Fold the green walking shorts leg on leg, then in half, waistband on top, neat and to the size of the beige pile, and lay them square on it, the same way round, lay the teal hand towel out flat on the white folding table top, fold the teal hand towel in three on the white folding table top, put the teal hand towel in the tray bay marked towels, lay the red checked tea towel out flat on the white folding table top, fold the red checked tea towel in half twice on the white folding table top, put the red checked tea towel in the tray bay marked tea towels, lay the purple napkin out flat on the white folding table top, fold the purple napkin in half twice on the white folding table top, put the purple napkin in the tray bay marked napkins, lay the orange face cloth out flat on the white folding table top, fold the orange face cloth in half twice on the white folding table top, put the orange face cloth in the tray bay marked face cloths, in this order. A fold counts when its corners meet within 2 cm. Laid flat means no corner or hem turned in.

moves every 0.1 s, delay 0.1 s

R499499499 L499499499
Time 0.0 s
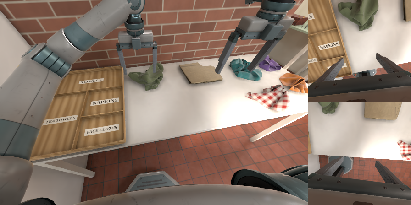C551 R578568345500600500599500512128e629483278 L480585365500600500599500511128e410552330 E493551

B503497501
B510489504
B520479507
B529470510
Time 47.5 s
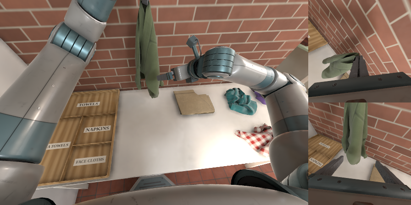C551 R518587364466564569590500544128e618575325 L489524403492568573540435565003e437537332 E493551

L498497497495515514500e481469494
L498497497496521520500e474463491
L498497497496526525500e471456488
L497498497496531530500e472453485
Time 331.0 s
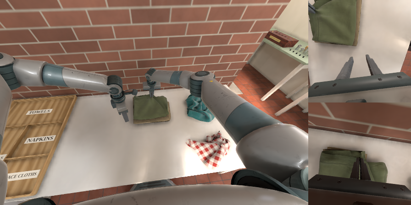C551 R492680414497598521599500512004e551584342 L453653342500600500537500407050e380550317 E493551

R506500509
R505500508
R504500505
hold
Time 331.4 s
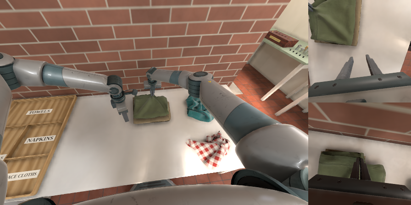C551 R494680416498598521599500512004e549585342 L453653342500600500537500407050e380550316 E493551

hold
hold
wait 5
R502500499500500500514
R502501499500500500513
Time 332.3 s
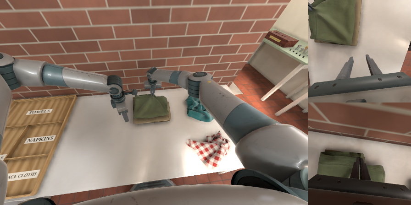C551 R494681417498598521599500512004e549585342 L453653342500600500537500407050e380550317 E493551

R502501500
R502500499500500500508
R502497499
R502493498500500500507
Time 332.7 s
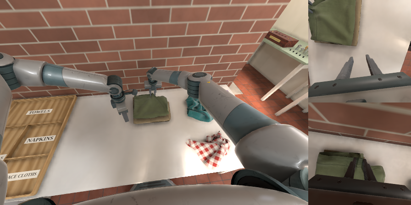C551 R494681417498598521599500512025e548586342 L453653342500600500537500407050e380550316 E493551

R502482497
R503472495501499500508
R503467494501494499500e516480507
R504468492500489498509e516479507
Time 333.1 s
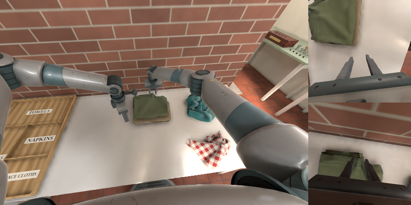C551 R495676417498598521599500512041e551583342 L453653342500600500537500407050e380550316 E493551

R508470491500484497500e518480506
R512472488500481496508
R517473485500479495500
R521475482500478495508
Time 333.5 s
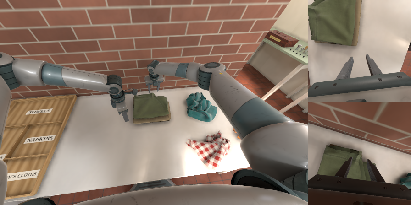C551 R497666414497598522596496529058e559576345 L453652342500600500537500407050e380550316 E493551

R525475480500478496500
R529476479500479496504
R527479481500482496500
R522484483500486497500
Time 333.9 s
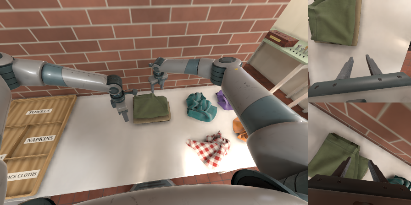C551 R504659409497598522586491550070e571570345 L453652342500600500537500407050e380550316 E493551

R514490488500491498500
hold
R503497496499498499500
hold
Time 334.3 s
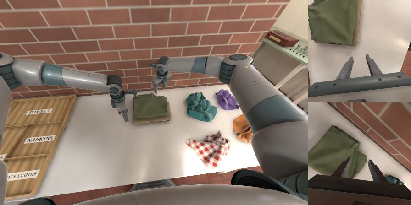C551 R509656405497598522581489558070e579567344 L453652342500600500537500407050e380550317 E493551

R501499499
hold
R502499498
R509496495500502501500
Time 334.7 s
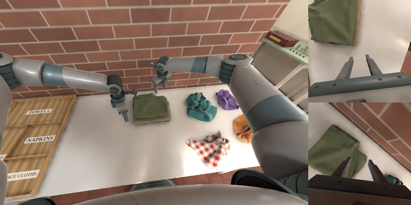C551 R509656405497598521580489559070e579567344 L453652342500600500537500407050e380550316 E493551

R520492491499504501497e517493497
R534487487499506501507
R545484482498507501500
R554482482497508501500
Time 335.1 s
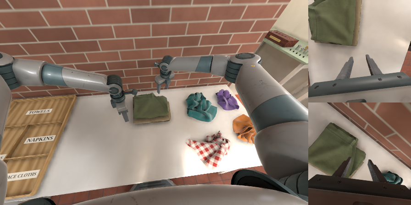C551 R516654403498598520583490555067e584565343 L453652342500600500537500407050e380550316 E493551

R557483483497509502496
R559485484497510501500e548490481
R560488485497510501494e545491480
R560490487496510501500e542492479
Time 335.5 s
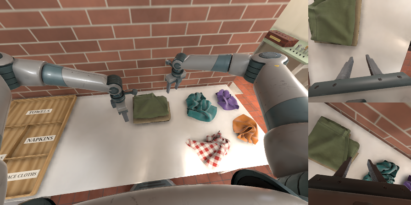C551 R535648397498598518589493546061e603560336 L453652342500600500537500407050e380550316 E493551

R559491489496510501500e538495479
R558494492497510501500e535497479
R558496495497510501500e533498479
R558496498497511501500e529498480
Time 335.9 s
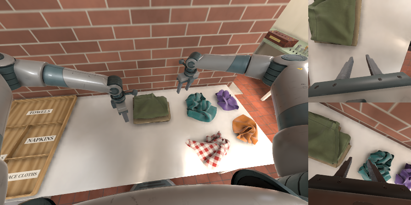C551 R554647395498599515593496536061e616560329 L453653342500600500537500407050e380550317 E493551

R558496499497511501500e527499481
R559497500497511501500e524499482
R559500501498511501500
R560501502498512501500
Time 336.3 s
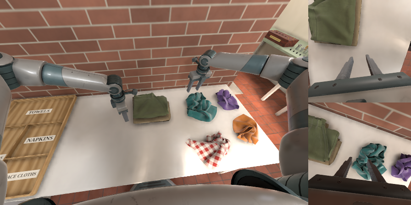C551 R570646395498599512596498527061e623558324 L453652342500600500537500407050e380549317 E493551

R559502502498512500500
R551503502498510500500
R540503502498508500500
R525502502
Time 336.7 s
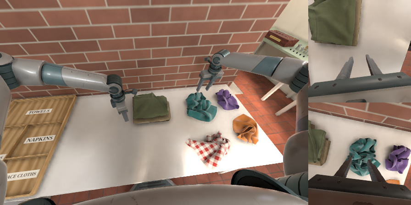C551 R587646396499600510599500515061e630558318 L453652342500600500537500407050e379549317 E493551

R513500501
hold
hold
hold
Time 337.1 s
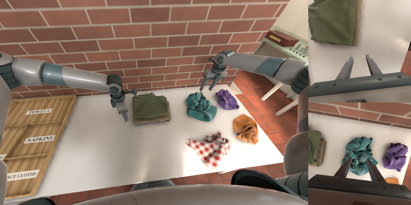C551 R592647397499600509599500512061e631559317 L453652342500600500537500407050e379549316 E493551

hold
hold
hold
R497498498
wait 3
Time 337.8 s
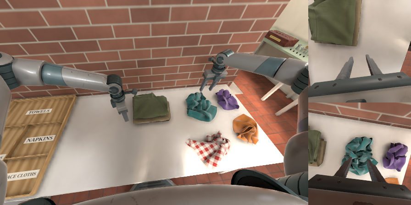C551 R592647397499600509599500512061e631559317 L453652342500600500537500407050e379549317 E493551

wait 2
R498499499
B500499500
R497499499 B500498500
R496499499 B500497500
R495499498 B500496500
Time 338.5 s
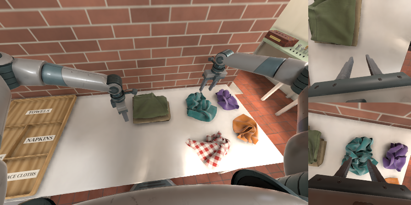C551 R592647397499600509599500512061e631559317 L453652342500600500537500407050e380549317 E493551

R494498498 B500495500
R493498498 B500495500
R492498498e495498504 B499494500
R491498498e494497506 B499494500
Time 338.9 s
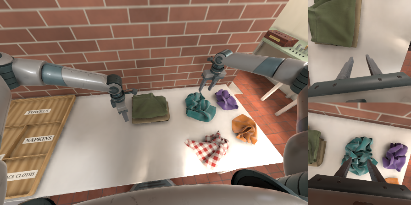C551 R590647397499600509599500512061e630559318 L453652342500600500537500407050e379549317 E493551

R490499498 B500493500
R489499498 B500492500
R487499498 B500491500
R487499497 B500490500
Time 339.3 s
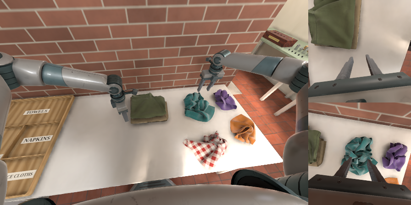C551 R587647397499600509599500512061e630558319 L453652342500600500537500407050e380550317 E493551

R486499497 B500490500
R486499497 B499489500
R485499497 B499489500
R484498497 B500488500
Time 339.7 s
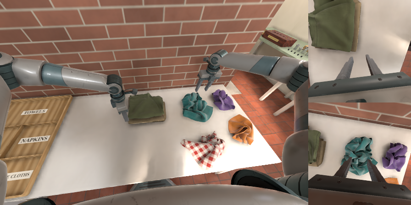C551 R583647396499600509599500512061e628558320 L453652342500600500537500407050e380549316 E493551

R483498498 B500487500
R482499498 B499487500
R481499498 B499486500
R481498497 B500486500
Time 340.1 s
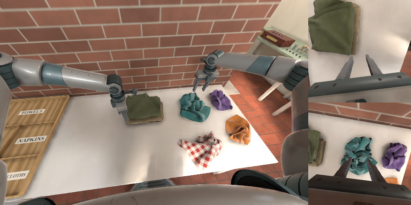C551 R578647396499600509599500512061e626559322 L453652342500600500538500407050e380549316 E493551

R480498497 B500485500
R479499497 B499485500
R478499497 B499484500
R478498497 B500484500
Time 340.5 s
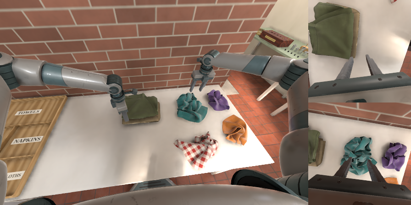C551 R572647395499600509599500512061e624559323 L453652342500600500537500407050e380549316 E493551

R478498497e487498510 B500484500
R478499497 B499484500
R477499497 B499483500
R477499496 B499483500
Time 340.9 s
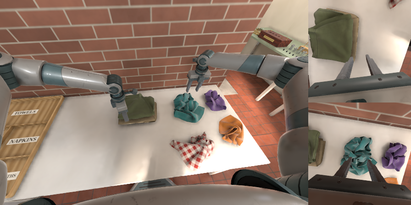C551 R565647395499600509599500512061e621558326 L453652342500600500537500407050e381549316 E493551

R477499497 B500483500
R476499497 B500483500
R476499497 B500482500
R476499497 B499482500
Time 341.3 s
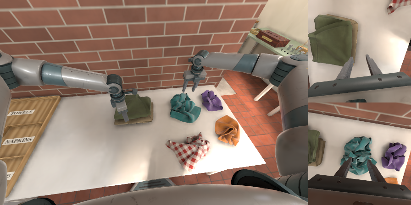C551 R558647394499600509599500512061e617559329 L453652342500600500537500407050e381549317 E493551

R476499496 B499482500
R477498496 B499482500
R476498496 B499482500
R476499497 B499482501
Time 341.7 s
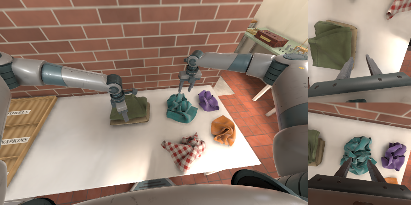C551 R550647393499600509599500512061e613559332 L453652342500600500537500407050e381549317 E493551

R476499497 B500483501
R475499497e482499510 B500483500
R476499497 B500483499
R476499497 B499482500
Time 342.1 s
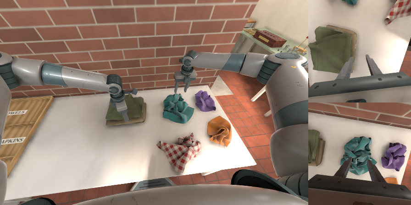C551 R543647393499600509599500512061e608559334 L453652342500600500537500407050e381549317 E493551

R477499497 B499483500
R478499497 B499483500
R478498497 B500484500
R478499497 B500484501
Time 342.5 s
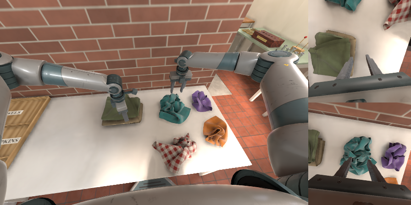C551 R536647392499600509599500512061e603559337 L453652342500600500537500407050e380549317 E493551

R478499497 B499484500
R478499497 B499484500
R480498496 B500485500
R480498497 B500486500
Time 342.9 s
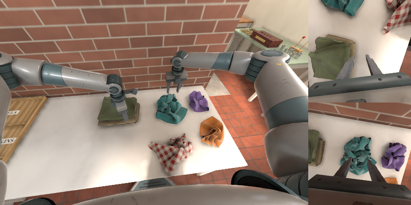C551 R530647392499600509599500512061e599560338 L453652342500600500537500407050e380549316 E493551

R481499498 B499486500
R481499498 B499487500
R482499497 B500487500
R483499497e485499505 B500488500
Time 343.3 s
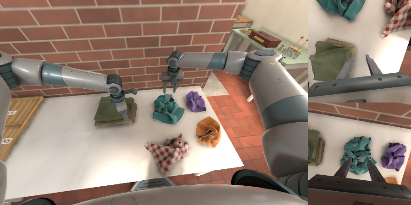C551 R524647391499600509599500512061e595560340 L453652342500600500537500407050e380549316 E493551

R484499498 B499488500
R485499498 B499489500
R486498497 B500489500
R487499497 B500490500
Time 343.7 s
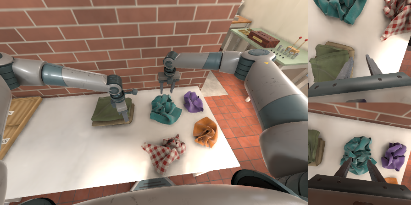C551 R519647391499600509599500512061e591561341 L453652342500600500537500407050e380550316 E493551

R487499498 B500491500
R488499498 B500492500
R489498498 B500492500
R490499498 B499493500
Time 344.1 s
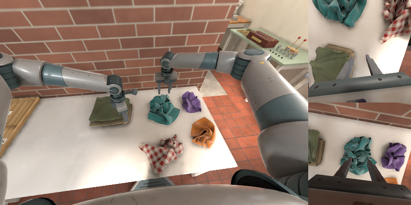C551 R515647390499600509599500512061e587561343 L453652342500600500537500407050e380550316 E493551

R491499498 B499494500
R492499498 B500495500
R493499498 B500495500
R494499499500501500500 B500496500
